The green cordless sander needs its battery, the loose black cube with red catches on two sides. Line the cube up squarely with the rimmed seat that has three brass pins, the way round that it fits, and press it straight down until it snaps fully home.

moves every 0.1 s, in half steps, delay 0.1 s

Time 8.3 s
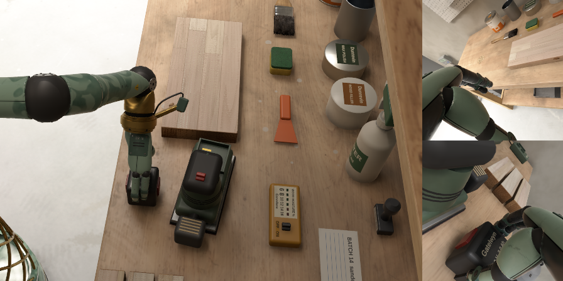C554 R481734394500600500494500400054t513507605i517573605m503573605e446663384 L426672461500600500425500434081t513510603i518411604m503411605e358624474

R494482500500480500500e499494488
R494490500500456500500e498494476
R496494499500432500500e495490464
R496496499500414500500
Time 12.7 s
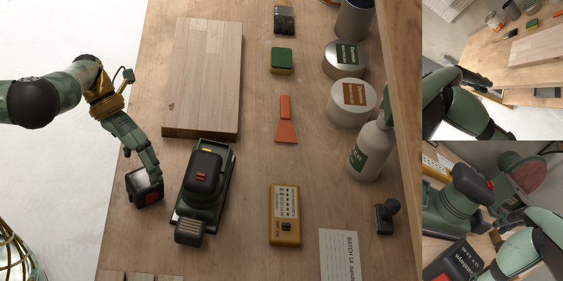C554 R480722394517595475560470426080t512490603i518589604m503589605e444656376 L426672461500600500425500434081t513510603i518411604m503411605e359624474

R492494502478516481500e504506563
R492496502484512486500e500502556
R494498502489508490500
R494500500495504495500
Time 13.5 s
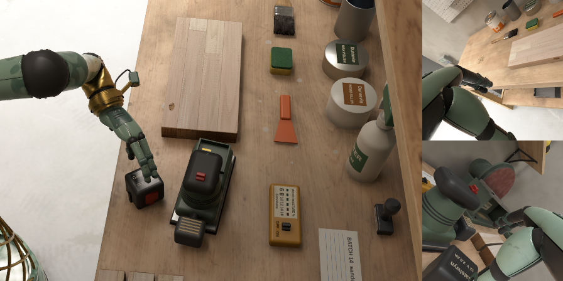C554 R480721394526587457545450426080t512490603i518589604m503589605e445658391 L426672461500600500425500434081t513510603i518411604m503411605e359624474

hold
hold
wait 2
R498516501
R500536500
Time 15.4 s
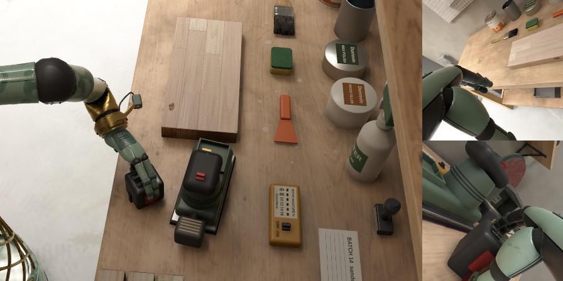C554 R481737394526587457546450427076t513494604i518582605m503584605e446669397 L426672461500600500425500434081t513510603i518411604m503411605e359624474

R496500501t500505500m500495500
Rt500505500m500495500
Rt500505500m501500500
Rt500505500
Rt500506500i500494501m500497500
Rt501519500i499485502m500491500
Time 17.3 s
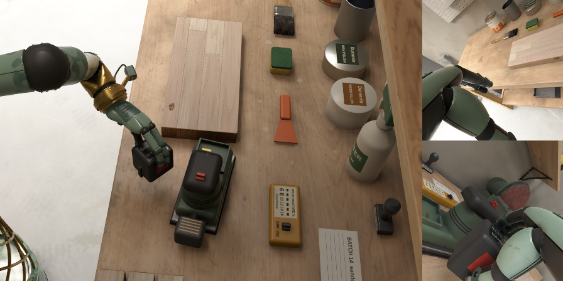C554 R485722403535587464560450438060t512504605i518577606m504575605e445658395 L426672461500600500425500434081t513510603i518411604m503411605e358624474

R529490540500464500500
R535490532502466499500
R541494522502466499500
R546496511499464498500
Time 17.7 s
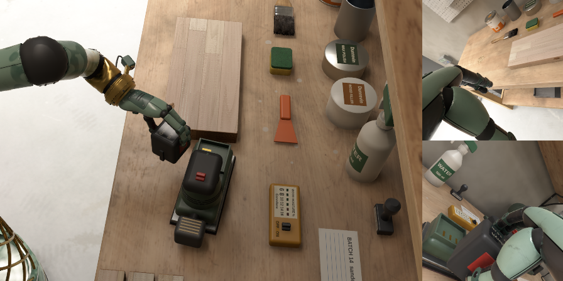C554 R494720411543587474575450456060t512504605i518577606m504575605e444655395 L426672461500600500425500434081t513510603i518411604m503411605e358624474

R549498499499464498500t504535493e506508467
R550500493502466499500
R547500490502476499500
R541498489499484498500
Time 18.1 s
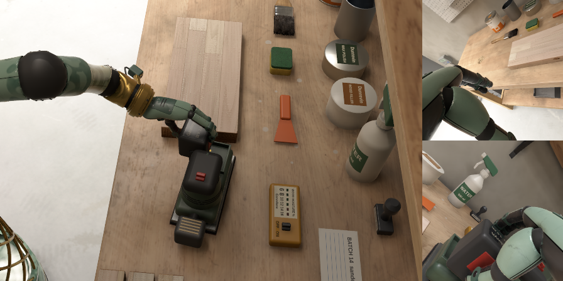C554 R506721412548587486584450476059t513504605i518577606m504575605e445656388 L426672461500600500425500434081t513510603i518411604m503411605e358623474

R529500492
R518498497
R506496498502500499500
hold
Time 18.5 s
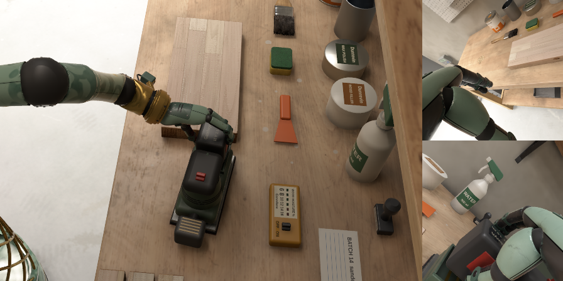C554 R513721411549587488584450481059t514504605i518577606m504575605e445657387 L426672461500600500425500434081t513510603i518411604m503411605e358624475

hold
hold
hold
hold
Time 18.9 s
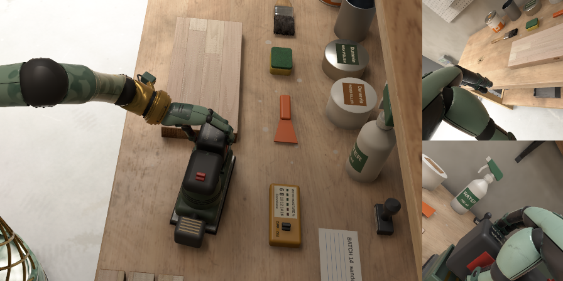C554 R513721410549587489584450481059t514504605i518577606m504575605e445657387 L426672461500600500425500434081t513510603i518411604m503411605e358623474

R496498499
R496500499499500504500
R493502498t502534494i499481500
R494504500
R494506500
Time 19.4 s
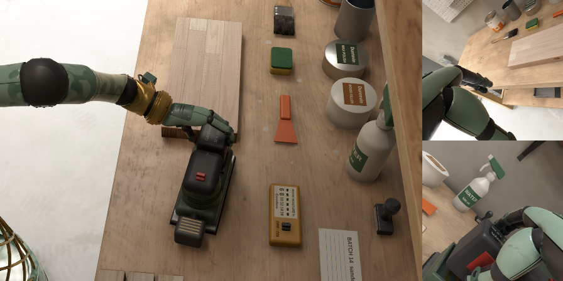C554 R513722410547588489585452481059t513504605i518577606m504575605e445657387 L426672461500600500425500434081t513510603i518411604m503411605e358624474

R496506499500500500500
R496506499
R496508499
R496510499
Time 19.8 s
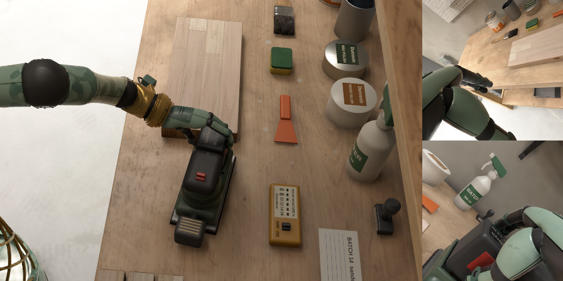C554 R513724410547588489585452481059t513504605i518577606m503575605e446659387 L426672461500600500425500434081t513510603i518411604m503411605e358623474

R496512499
R496514501
R497516503
R499520502
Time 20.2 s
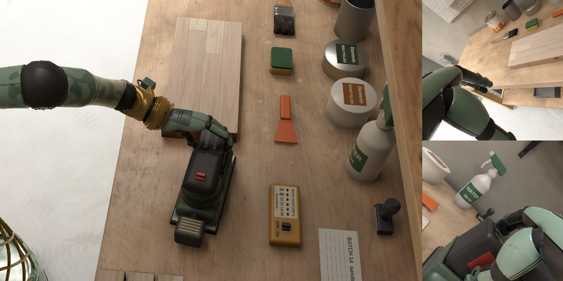C554 R512725410547588489585452480060t514505605i516579605m503576605e446660388 L425672461500600500425500434081t513510603i518411604m503411605e359624474

R499522502t500532494i501478500m500488499
R499526502
R501530502
R502500501498500501500
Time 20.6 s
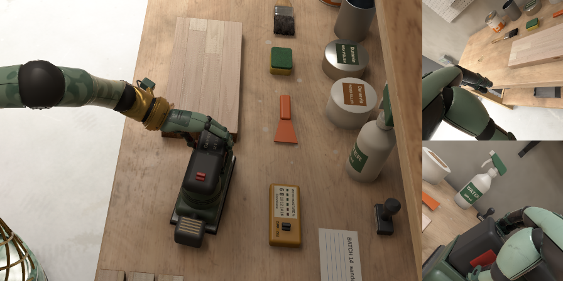C554 R512726410547588489585452480060t514508605i517582604m503579605e446661389 L425672461500600500425500434081t513510603i518411604m503411605e359624474

hold
hold
R496504501498498499500t502532494i500479501m501489499
R496506501 L494500502
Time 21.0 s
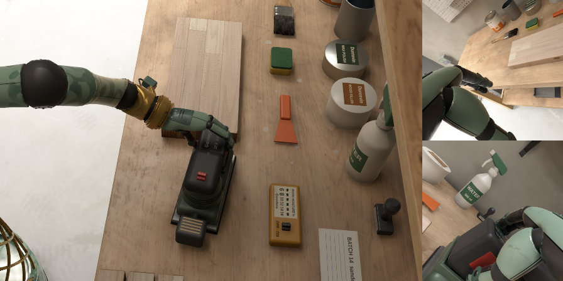C554 R513725410546588489586453479060t513506604i517579605m503577606e446660388 L426672461500600500425500434081t513510603i518411604m503411605e359624474

L496500501
R496504501
R496502501496498501500t502533494
R496500501494500502500
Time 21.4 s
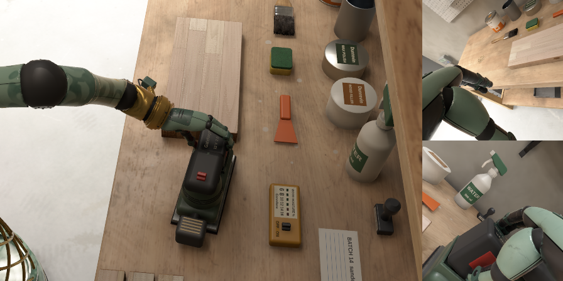C554 R512725410546588489586452480060t514506605i516580605m503577606e446660388 L426672461500600500425500434081t513510603i518411604m503411605e359624474

R494498502492502500500
R494498502490504501500
R494500502490504501500
R494500502492502500500
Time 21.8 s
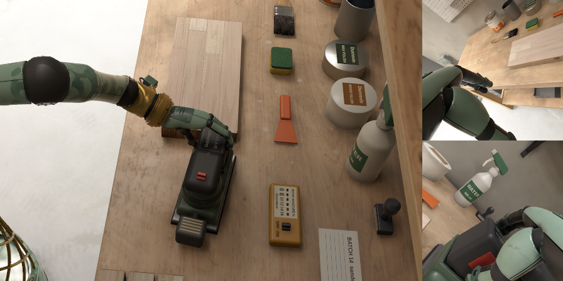C554 R512725410545588484586453480060t514506605i516579605m504577606e446659390 L426672461500600500425500434081t513510603i518411604m503411605e359624475

hold
hold
R494500500
R496496499
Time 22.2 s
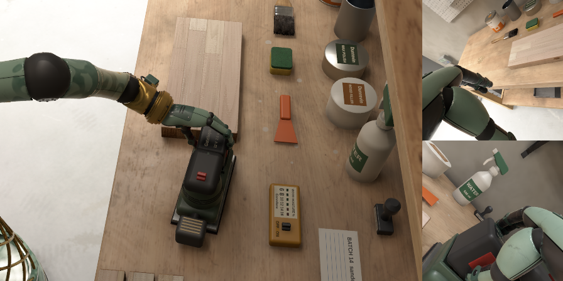C554 R512725410544588481586452481060t514506605i516580605m504577606e446659391 L426672461500600500425500434081t513510603i518411604m503411605e359624474

R496492499
R493492498496504501500
R493496498494506502500
R493496498496506501500
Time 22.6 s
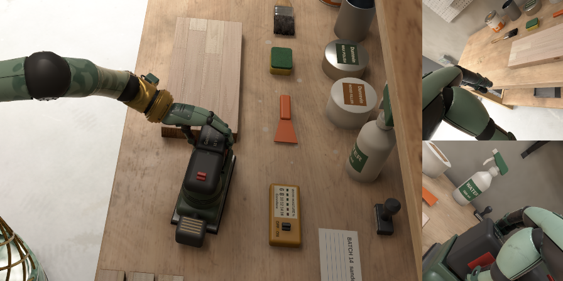C554 R512724410543588479586453481060t514505605i517579605m504577606e446659391 L426672461500600500425500434081t513510603i518411604m503411605e358624474

R493496498496504501500
L494500500
hold
hold
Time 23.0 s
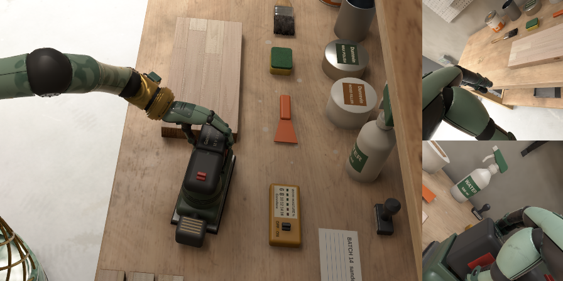C554 R512724410542587476586453480060t514505605i517579605m504577606e445659393 L426672461500600500425500434081t513510603i518411604m503411605e358623474

R493496496
R490496494
R491498496
R493500498
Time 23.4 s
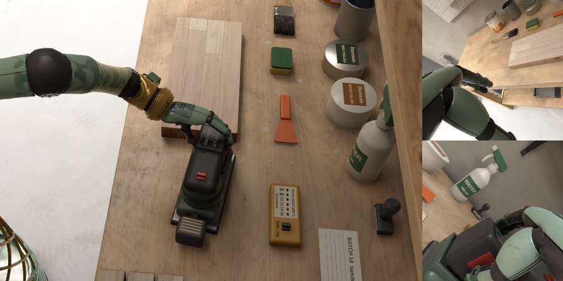C554 R512724410542587476586453479060t515505605i517579605m504577606e445659392 L426672461500600500425500434081t513510603i518411604m503411605e358623474

R493504498
R493506498
R496508499497502503500
R496508499
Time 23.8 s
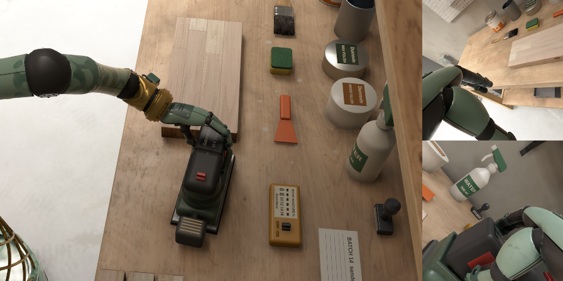C554 R512724409543587476586453479060t515506605i517579605m504577606e445659393 L426672461500600500425500434081t513510603i518411604m503411605e358623474

R496508499
R496508499499500502500
Rt501533493i500480500m498488498
hold
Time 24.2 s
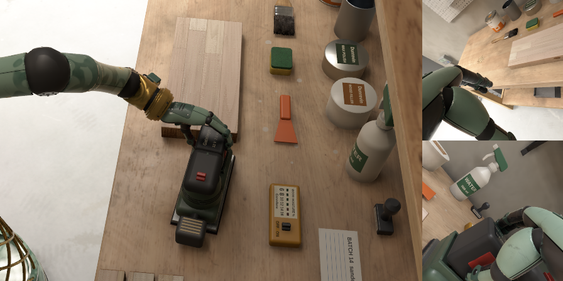C554 R512724410542587474586453479060t514506605i517580605m504578606e445660394 L426672461500600500425500434081t513510603i518411604m503411605e359624474

hold
R495510497499500502500
R496512499497500503500
R496516499495500503500
R498518499495500503500
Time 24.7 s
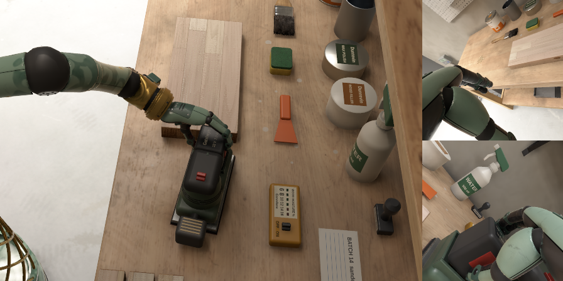C554 R512725410541587473586453480059t514507605i517580605m503579605e445660395 L425672461500600500425500434081t513510603i518411604m503411605e359624474

R497522497
R497524497
R498526494
R498524494t502530494i500476501m501486499
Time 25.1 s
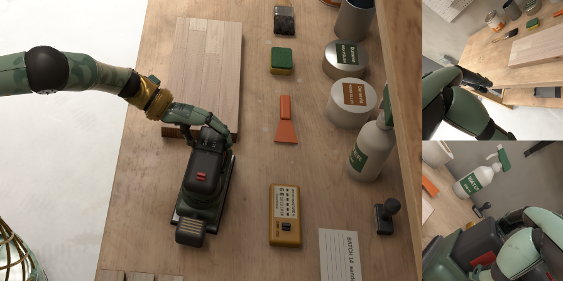C554 R512726410541586471586453481059t513508605i517581604m503580605e445662396 L425672462500600500425500434081t513510603i518411604m503411605e359624474

R498528494
R498532494
R503502497501500502500
R503502495
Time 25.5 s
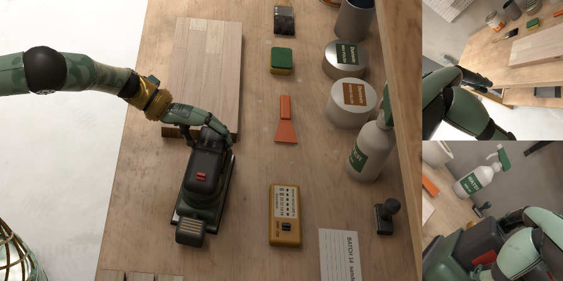C554 R511727410541586471586453481060t513510604i516583604m503581605e445663397 L424672462500600500425500434081t513510603i518411604m503411605e359624474

hold
Ri501479501m500489499
hold
hold
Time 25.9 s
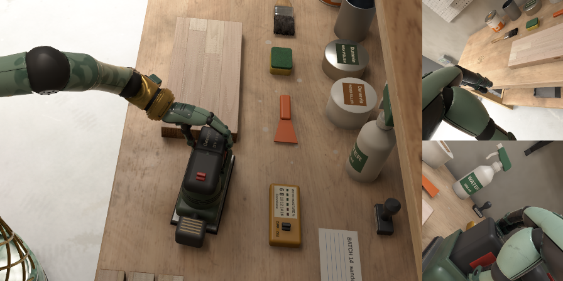C554 R512726410540587472586454480060t513507605i517580605m504579605e445662396 L426672461500600500425500434081t513510603i518411604m503411605e359624474

R497506495498500501500t501524496i500484501m500491499
R495504495t500508500i500495501m500497500
R495502497t500499500i500501500m500501500
R495496497t500498500i500501500m500502500
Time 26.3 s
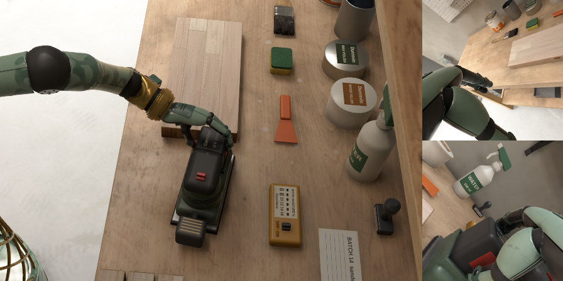C554 R512726410540587471586454481062t513506605i517582605m504580605e445661396 L426672462500600500425500434081t513510603i518411604m503411605e359624474

R491480496504496499500t500498500i500502500m500503500
R483464498511494495500t499498499i500503500m500504500
R462470504516492492500t499487498i500505500m500508500
R444488508518492489500t499485498i500504500
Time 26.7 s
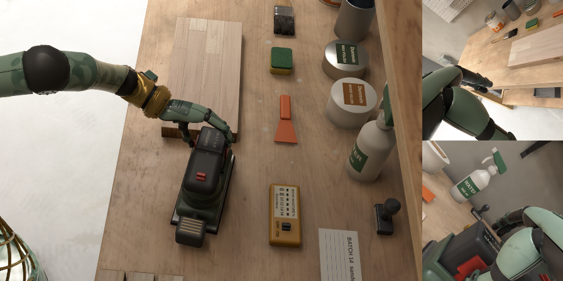C554 R510722410543587477586453481070t513502604i517585604m504584605e445657392 L426672461500600500425500434081t513510603i518411604m503411605e359624474

R451504511514494492500t500490499i500503500
R467514509509494496500
R483520505505496497500
R494522500502500499500
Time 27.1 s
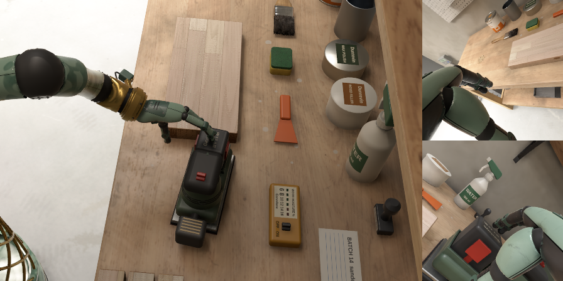C554 R501723412549587488584450481080t513489603i517589604m504589605e445655388 L425672461500600500425500434081t513510603i518411604m503411605e358624475

R498520499
R496520499
R499524498m500498501
R501526498m499495502
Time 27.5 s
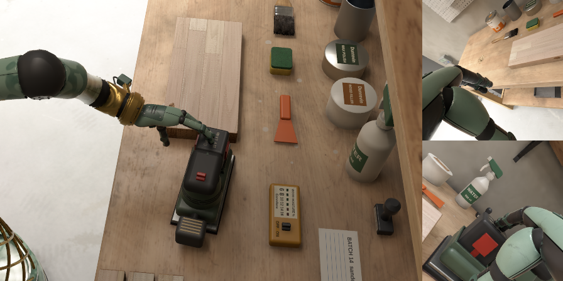C554 R501726413550586488583448480080t513489603i518593603m504594603e445657390 L425672461500600500425500434081t513510603i518411604m503411605e359624474

R501528498i501495502m499493503
R503528497i501492503m499490503
R505528497i501490504m500488504
Ri501489504m500485504
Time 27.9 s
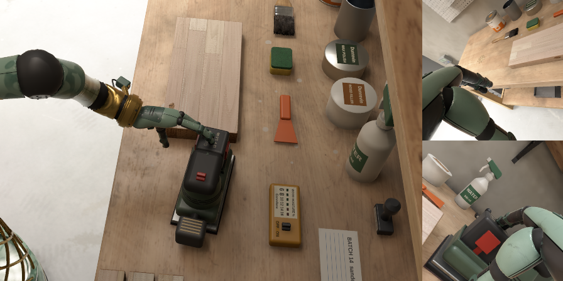C554 R500727413552584488582446480080t513489603i517596601m503598603e446660392 L424672462500600500425500434081t513510603i518411604m503411605e359624474

Ri501487505m500484504
R505526497i501486505m500482504
Ri501485505m500481504
Ri500484505m500480504
R503524497i500484505m500479504
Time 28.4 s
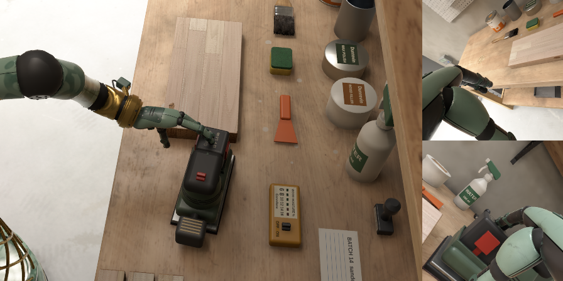C554 R501727413553584488581445480080t513489603i518594602m504596603e446660392 L424672461500600500425500434081t513510603i518411604m503411605e360624474

R503510497i500483505m500478504
R501490498i500483505m500478504
R490464501m500480502
R474442503e489454468
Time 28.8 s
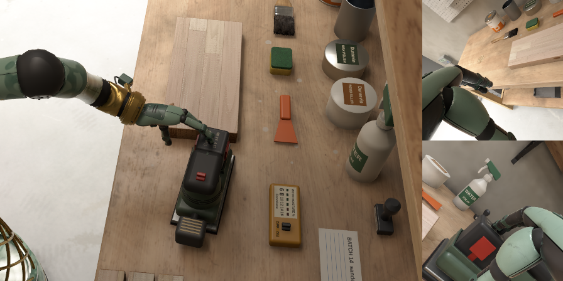C554 R502724412551585488583448480080t513489603i518582606m504584607e445657390 L426672461500600500425500434081t513510603i518411604m503411605e360624474

R448436507i501500500m500496500
R426444511i500511497m500512499
R424456512i500514496m500515498
R437468512m500512498
